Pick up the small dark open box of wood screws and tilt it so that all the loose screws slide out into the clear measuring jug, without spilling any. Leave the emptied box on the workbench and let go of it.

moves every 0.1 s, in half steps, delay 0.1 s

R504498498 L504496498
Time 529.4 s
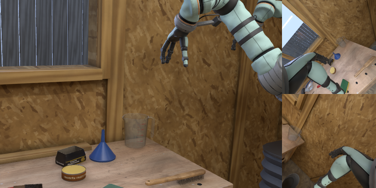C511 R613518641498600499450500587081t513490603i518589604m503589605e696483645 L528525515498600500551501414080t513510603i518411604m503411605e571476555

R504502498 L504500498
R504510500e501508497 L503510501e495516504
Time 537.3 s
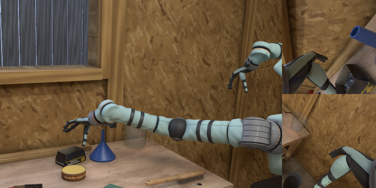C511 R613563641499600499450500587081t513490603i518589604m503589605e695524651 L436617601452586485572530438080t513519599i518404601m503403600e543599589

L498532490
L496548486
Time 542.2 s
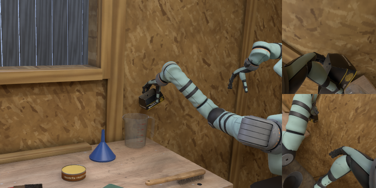C511 R614563642498600499450500587081t513490603i518589604m503589605e694524650 L518584667481596520564528429066t513505605i518428605m504426605e589594620

hold
hold
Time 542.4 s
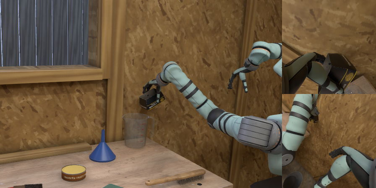C511 R614563642499600499450500587081t513490603i518589604m503589605e694524650 L518584667481596520564528429066t513505605i518428605m504426605e589595620

L503494497
hold
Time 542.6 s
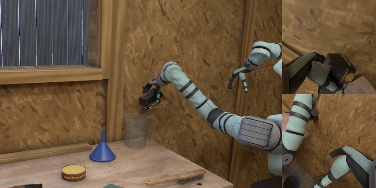C511 R614563642499600499450500587081t513490603i518589604m503589605e694524650 L517584667481596520564528429066t513505605i518428605m504426605e589595620

L503494497
L502494495
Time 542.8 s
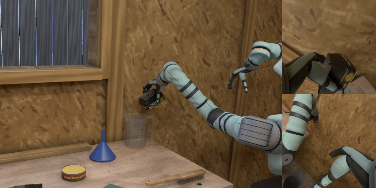C511 R614563642499600499450500587081t513490603i518589604m503589605e695524650 L518584667481596520564528429066t513505605i518428605m504426605e589595620

hold
hold
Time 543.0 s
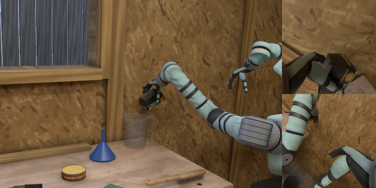C511 R614563642499600499450500587081t513490603i518589604m503589605e695524650 L517584667481596520564528429066t513505605i518428605m504426605e589595620

hold
L503492497503500497500
L501492497505500491500t501465500i499522498e482502495
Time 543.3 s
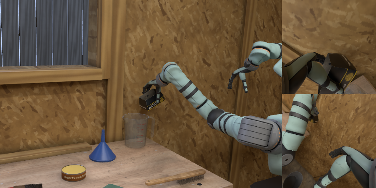C511 R614563642499600499450500587081t513490603i518589604m503589605e694524650 L517584667481596520564528429066t513505605i518428605m504426605e589595620

L498492496509500485500e470504492
L494492492515500480500
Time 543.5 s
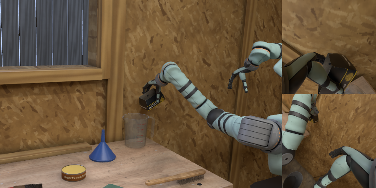C511 R614563642498600499450500587081t513490603i518589604m503589605e694524650 L517584667484596522565527429066t513505605i518428605m504426605e588595619

L493492490519500474500
L492492488520500471500
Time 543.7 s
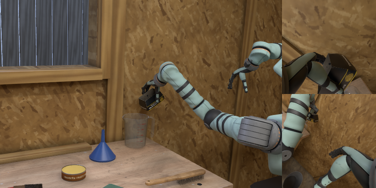C511 R614563642499600499450500587081t513490603i518589604m503589605e694524650 L517584667491596527567526430066t512505605i518428605m504426605e585595619

L491494489521500473500
L489498490521500473500
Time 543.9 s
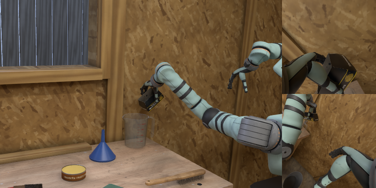C511 R613563642498600499450500587081t513490603i518589604m503589605e695524650 L516583666502594534570523432066t512505605i518428605m503426605e583593618

L490500492519500474500
L489500490518500477500
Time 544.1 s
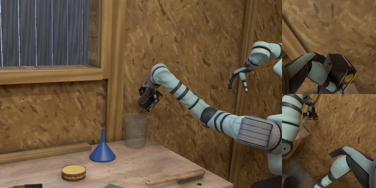C511 R614563642498600499450500587081t513490603i518589604m503589605e695524650 L515584666512591541572521434066t511505605i518428605m503426605e581593617

L491500489518500477500t504466500
L492500486518500477500
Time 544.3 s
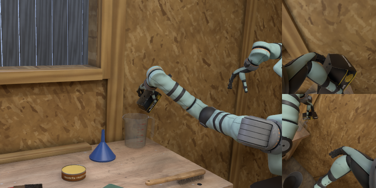C511 R613563642499600499450500587081t513490603i518589604m503589605e695524650 L513584665520586547574518435066t511505605i518428605m503426605e579592617

L492498486516500477500
L492496488516500477500
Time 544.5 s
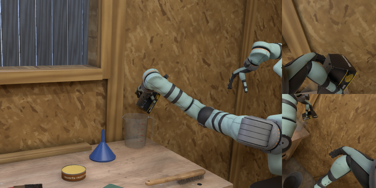C511 R613563642499600499450500587081t513490603i518589604m503589605e695524650 L512585664528581552575515436066t511505604i518428605m503426605e577592616

L490496487518500477500t503461499i499524496m500511498
L488496488518500477500
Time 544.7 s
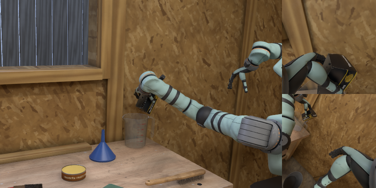C511 R613563642499600499450500587081t513490603i518589604m503589605e695524650 L511585663535575557577513437066t511505604i518428605m503426605e575592615

L490498487515500476500
L490500487517498475500
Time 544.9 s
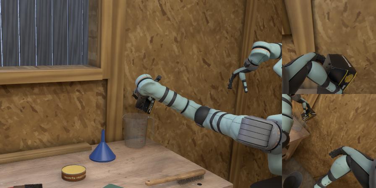C511 R613563642498600499450500587081t513490603i518589604m503589605e695524650 L510585663541567562577510438065t510505604i517428605m503426605e573591615

L490500487518498477500
L490500487516500477500
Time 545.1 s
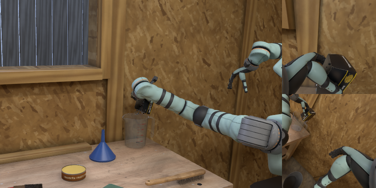C511 R613563642499600499450500587081t513490603i518589604m503589605e695524650 L508585662547559566579506438065t510505604i517428605m503426605e571591614

L491500489516500477500
L491500489518500477500
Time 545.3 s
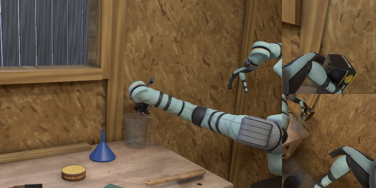C511 R613563642499600499450500587081t513490603i518589604m503589605e695524650 L507585661552550569579502439065t510505604i517428605m503426605e569591613

L492500488518500477500
L492500488518500477500
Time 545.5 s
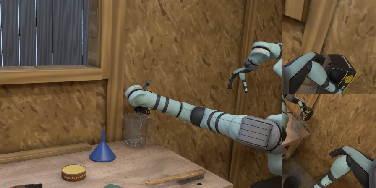C511 R613563642499600499450500587081t513490603i518589604m503589605e695524650 L505586660556540572579499439065t509505604i517428605m503426605e568591612

L492500488517500475500
L492500488516500477500
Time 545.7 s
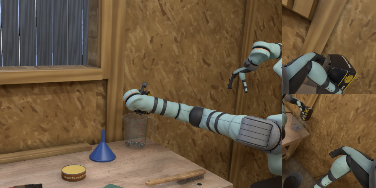C511 R613563642499600499450500587081t513490603i518589604m503589605e695524650 L504586659560530574579496438065t509505604i517428605m503426605e567591611

L493500490516500477500
L493498490517500475500
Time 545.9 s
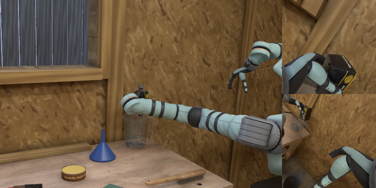C511 R613563642499600499450500587081t513490603i518589604m503589605e695524650 L503586658562520576578493438065t509505604i517428605m503426605e565591610

L493498490518498472500
L491500489520498471500
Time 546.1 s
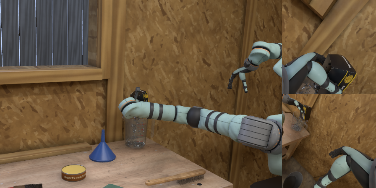C511 R613563641499600499450500587081t513490603i518589604m503589605e695524650 L501586657564509577577489437065t509505604i517428605m503426605e564591610

L491504489521500473500
L491504491519500474500e487486491
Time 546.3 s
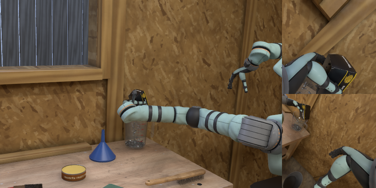C511 R613563641499600499450500587081t513490603i518589604m503589605e694524650 L500586656563496577576485437065t509505604i517428605m503426605e563591609

L494502492514500478500e488480492
L498498495510500484500e490486493
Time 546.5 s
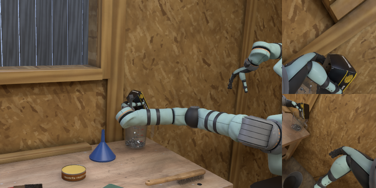C511 R613563641499600499450500587081t513490603i518589604m503589605e694524651 L499587655563487577575483436065t510505604i517428605m503426605e562590608

hold
L504496498502500499500
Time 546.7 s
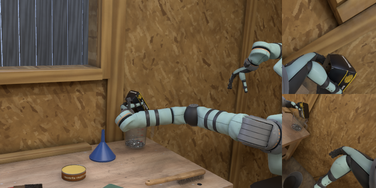C511 R613563641499600499450500587081t513490603i518589604m503589605e694524651 L497587654561477575573480434065t510505604i517428605m503426605e561588608

hold
hold
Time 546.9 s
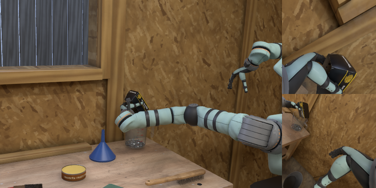C511 R613563641499600499450500587081t513490603i518589604m503589605e695524651 L497587654561476575573480434065t510505604i517428605m503426605e561588608

hold
hold
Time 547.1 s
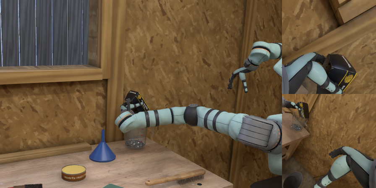C511 R613563642499600499450500587081t513490603i518589604m503589605e694524651 L497587654561476575573480434065t510505604i517428605m503426605e561588608

L506492499
hold
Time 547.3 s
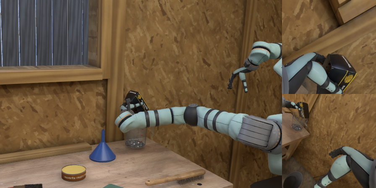C511 R613563641499600499450500587081t513490603i518589604m503589605e694524651 L497587654561476575573480434065t510505604i517428605m503426605e561588608

hold
hold
